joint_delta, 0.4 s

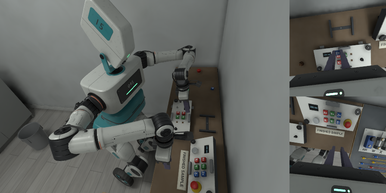R joints 128 41 -121 97 -63 83 28, 468 -230 169, 0 0 -100, 32 -95 0, 23. L joints 84 42 -77 122 -97 101 -82, 399 159 86, 13 5 -99, 34 -94 0, 19. Torso joints 248. Base. Camera 664 -516 868, -48 57 -67, 84 53 -16

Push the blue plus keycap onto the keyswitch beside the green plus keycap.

R500500500500501500500500 L487382474463467490566490 B500500500
